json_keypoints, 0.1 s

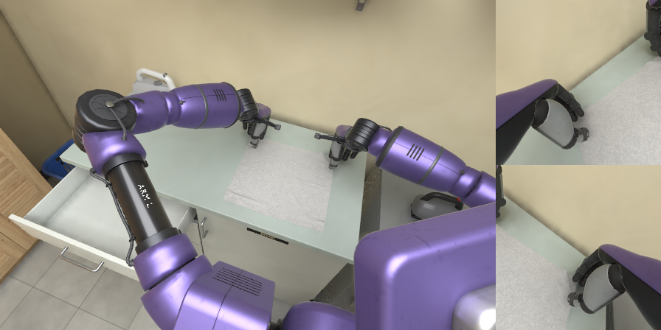R 888 170 927, 1 0 -100, 100 0 1, 34, tips 26 51 218, 37 112 219, 7 112 219, -22 113 212, -48 117 191. L 877 521 927, 1 0 -100, -100 0 -1, 36, tips 26 -51 218, 37 -114 220, 7 -112 219, -22 -113 213, -48 -117 191. Camera 6 308 1807, 62 18 -77, 34 -94 6
{"right": {"points": [886.9, 169.2, 1046.8, 860.7, 169.5, 926.6, 915.1, 169.7, 927.1], "thumb": [26.0, 51.4, 217.7], "index": [36.8, 111.9, 219.2], "middle": [7.1, 112.0, 218.9], "ring": [-21.8, 113.1, 212.5], "little": [-48.3, 116.8, 191.2]}, "left": {"points": [875.9, 521.4, 1046.6, 849.1, 521.5, 926.4, 904.7, 521.5, 926.9], "thumb": [26.1, -51.1, 217.6], "index": [36.8, -113.5, 219.9], "middle": [6.8, -112.2, 219.0], "ring": [-22.0, -113.3, 212.6], "little": [-47.8, -116.6, 191.2]}}

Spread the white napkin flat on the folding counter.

{"right": {"points": [886.6, 169.6, 1047.5, 861.6, 169.7, 927.1, 915.2, 169.9, 927.9], "thumb": [26.1, 51.7, 217.6], "index": [36.9, 111.5, 219.4], "middle": [7.1, 111.7, 219.3], "little": [-48.2, 116.7, 190.6]}, "left": {"points": [875.9, 521.5, 1047.2, 850.2, 521.6, 926.8, 905.0, 521.7, 927.7], "thumb": [26.3, -51.7, 217.5], "index": [35.8, -113.5, 219.9], "middle": [7.0, -112.2, 219.6], "ring": [-22.1, -113.4, 213.2], "little": [-48.0, -115.9, 191.3]}}
